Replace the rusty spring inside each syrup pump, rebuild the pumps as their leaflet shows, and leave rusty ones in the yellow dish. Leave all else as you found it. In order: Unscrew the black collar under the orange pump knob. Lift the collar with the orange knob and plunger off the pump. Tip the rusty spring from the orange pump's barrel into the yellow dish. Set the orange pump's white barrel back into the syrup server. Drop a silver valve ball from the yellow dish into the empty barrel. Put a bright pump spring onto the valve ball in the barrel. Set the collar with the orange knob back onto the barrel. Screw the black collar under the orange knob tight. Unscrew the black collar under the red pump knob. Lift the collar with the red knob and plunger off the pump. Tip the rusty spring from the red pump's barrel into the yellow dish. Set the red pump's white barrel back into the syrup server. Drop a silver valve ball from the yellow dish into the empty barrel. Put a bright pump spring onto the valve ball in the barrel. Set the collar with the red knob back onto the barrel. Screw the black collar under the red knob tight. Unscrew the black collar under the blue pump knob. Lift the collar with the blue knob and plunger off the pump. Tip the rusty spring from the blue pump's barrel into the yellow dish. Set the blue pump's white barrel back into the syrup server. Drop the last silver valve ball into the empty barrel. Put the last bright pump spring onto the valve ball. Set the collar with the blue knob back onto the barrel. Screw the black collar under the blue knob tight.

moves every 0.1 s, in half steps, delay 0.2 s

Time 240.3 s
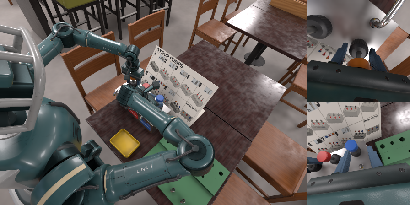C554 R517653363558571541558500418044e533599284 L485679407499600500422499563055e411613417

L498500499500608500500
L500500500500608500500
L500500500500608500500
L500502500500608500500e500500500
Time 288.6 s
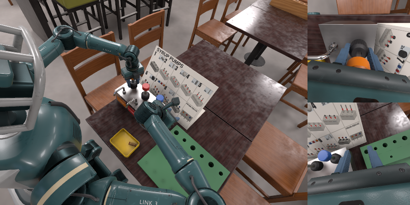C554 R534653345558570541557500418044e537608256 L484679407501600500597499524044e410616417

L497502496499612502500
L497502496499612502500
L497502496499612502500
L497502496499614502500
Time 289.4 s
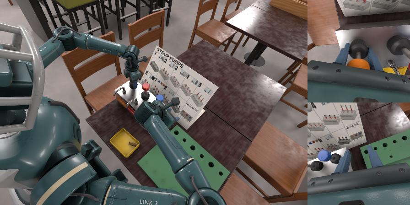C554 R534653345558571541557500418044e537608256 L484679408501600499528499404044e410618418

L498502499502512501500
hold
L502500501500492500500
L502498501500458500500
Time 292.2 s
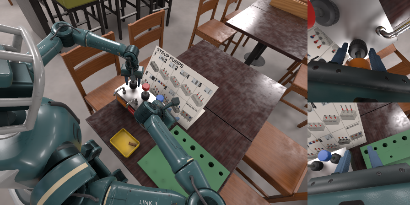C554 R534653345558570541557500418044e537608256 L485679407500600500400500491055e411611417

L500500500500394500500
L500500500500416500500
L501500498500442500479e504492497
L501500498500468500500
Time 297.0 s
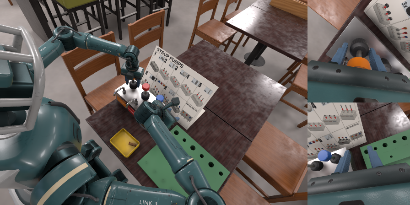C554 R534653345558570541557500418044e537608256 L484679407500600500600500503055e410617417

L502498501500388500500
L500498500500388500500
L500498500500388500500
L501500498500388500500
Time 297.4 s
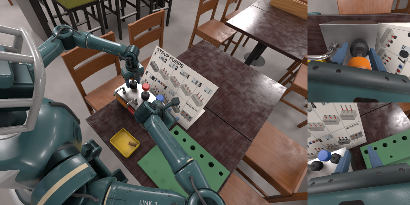C554 R534653345558570541557500418044e537608256 L484679407500600500565500576055e410615417

L500500500500388500500
L500500500500388500500
L498500499500388500500
L500500500502388501500e501488498
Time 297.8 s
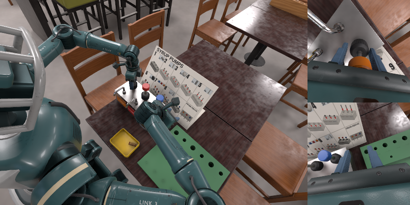C554 R534653345558570541557500418044e537608256 L484679406500600500489500599055e410615417

L500500500502388501500
L501500498500388500500
L498500499500390500500
L499500502500390500500
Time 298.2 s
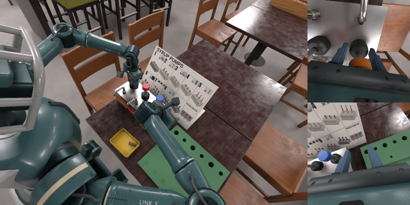C554 R534653345558570541557500418044e537608256 L485679406499600500426499567055e411613417

L500500500500388500500
L502500501500388500500e499486497
L502500501500388500500
L500500500500388500500
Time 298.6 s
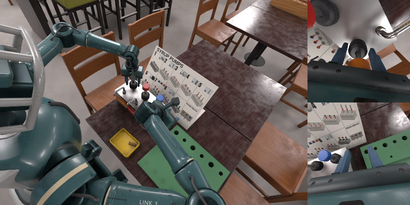C554 R534653345558571541557500418044e537608256 L485679407499600500402500481055e411611417

L500498500500392500500
L500498500500416500500
L502500501500444500479
L500500500500468500500
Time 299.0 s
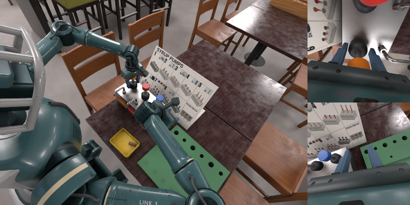C554 R534653345558570541557500418044e537608256 L485679408500600500433500426055e411610416

L500500500500486500500
hold
hold
hold
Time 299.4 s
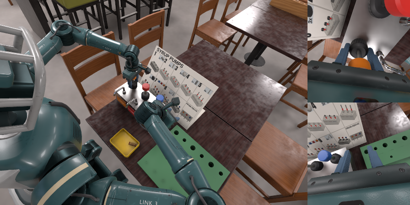C554 R534653345558571541557500418044e537608256 L485679408500600500445500417045e411610416

hold
L499500497500542500500
L499500497499584502500
L497500496499606502500
L497500496500612500500
L497500496500614500500
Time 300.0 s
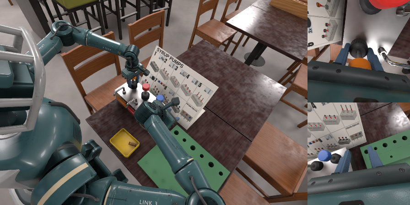C554 R534653345558570541557500418044e537608256 L485679408500600500418500443045e411611416

L497500496499616502500
L497500496500616500500
L497500496500614500500e500498500
L497500496499614502500
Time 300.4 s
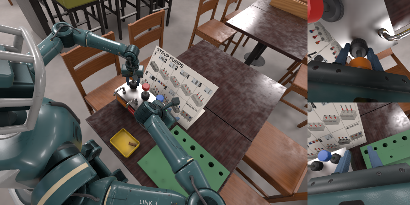C554 R534653345558571541557500418044e537608256 L485679407500600500405500531045e411613417

L497500496500614500500
L497500496500614500500
L497500496500616500500
L497500496500616500500
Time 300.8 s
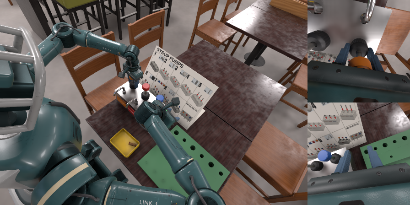C554 R534653345558571541557500418044e537608256 L485679407500600501458500591045e411613417

L497500496502614501500
L497500496502614501500
L497500496502616501500
L496500498502616501500
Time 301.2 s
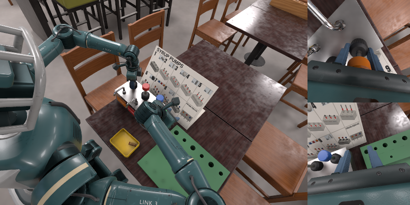C554 R534653345558571541557500418044e537608256 L485679407501600500528500596045e410615417

L496500498500614500500
L497500496500614500500e500498500
L497500496500614500500
L497500496500614500500
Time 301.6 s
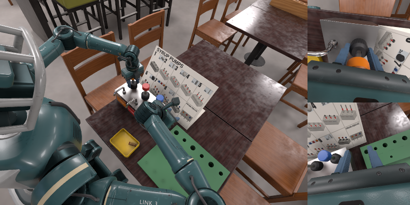C554 R534653345558571541557500418044e537608255 L484679407501600500594500534045e410616417

L497500496500614500500
L497500496500616500500
L497500496500616500500
L497500496500614500500
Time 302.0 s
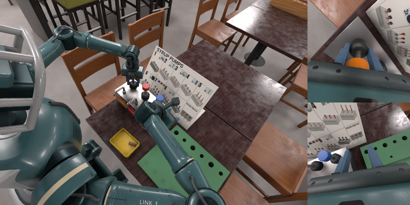C554 R534653345558571541557500418044e537608256 L484679408500600500589500454045e411617417

L497500496500610500500
L497500496500590500500
L497500496500564500515e497498501
L497500496500534500510
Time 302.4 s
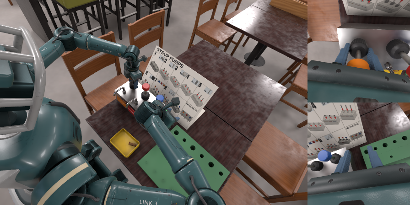C554 R534653345558571541557500418044e537608256 L484679408500600500534500406045e410618417

hold
L497500496500504500500
hold
hold
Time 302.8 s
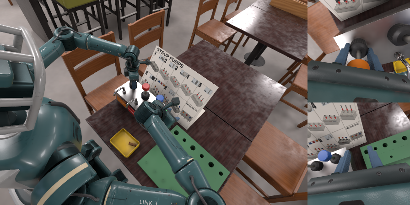C554 R534653345558571541557500418044e537608256 L484679408500600500520500402045e410618417

hold
L499500502
L499500502500494500500
L500500500500462500500
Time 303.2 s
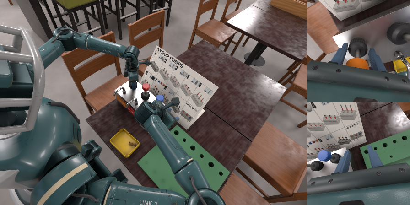C554 R534653345558570541557500418044e537608256 L484679407500600500519500402055e410618417

L500500500500428500500
L500500500500406500500
L500500500500400500500
L500498500500398500500e503492499
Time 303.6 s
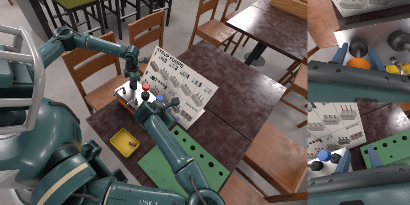C554 R534653345558570541557500418044e537608256 L484679407500600500552500415055e410618417

L500498500500398500500
L500498500500396500500
L501502498500396500500
L502500501501396498500
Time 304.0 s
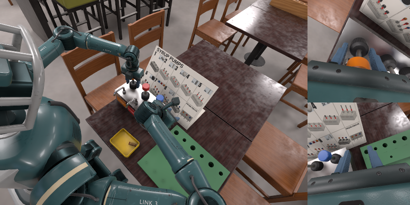C554 R534653345558570541557500418044e537608256 L484679407500600500599500483055e410617417

L500498500501398498500e500494500
L500498500500398500500
L500500500498398499500
L499502502500398500500
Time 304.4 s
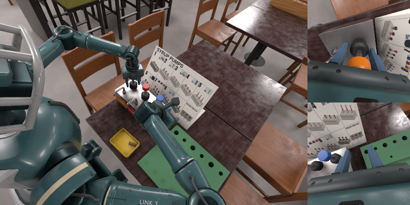C554 R534653345558571541557500418044e537608256 L484679407500600500583499556055e411616417

L499500502500396500500e498488499
L500500500500396500500
L501498498500398500500
L501500498500398500500
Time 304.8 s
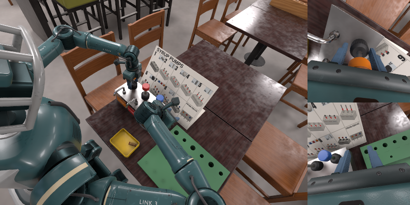C554 R534653345558571541557500418044e537608256 L484679407500600500531500595055e410614417

L500500500500396500500
L500500500500396500500
L500500500500400500500
L500500500500424500500
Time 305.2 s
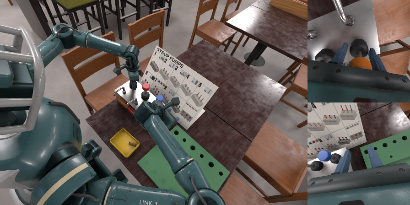C554 R534653345558570541557500418044e537608256 L485679407500600500448500586055e411614417

L500500500500448500479
L500500500500472500500
L500500500500488500500
hold
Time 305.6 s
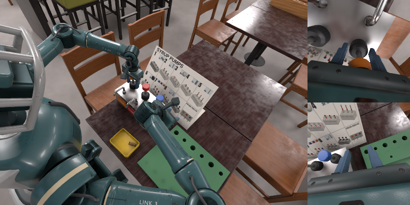C554 R534653345558570541557500418044e537608256 L485679407500600500418500557045e411613417

hold
hold
hold
L500500500500542500500
L498498499500584500500
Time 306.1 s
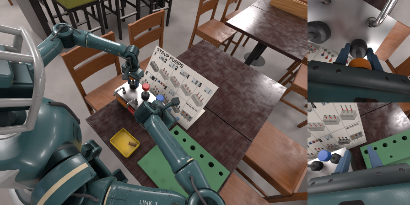C554 R534653345558570541557500418044e537608256 L485679407500600500419500558043e411613417

L498500499500604500500
L498500499500608500500e497500501
L500500500500612500500
L501498498500612500500
